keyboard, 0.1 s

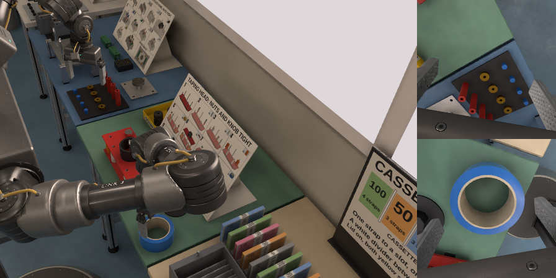R -92 971 738, 0 100 0, -50 0 -87, 110. L -377 832 1229, 0 100 0, -97 0 25, 110. Camera 1064, 4 66 75, 100 -6 0

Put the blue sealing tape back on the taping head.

R> f4
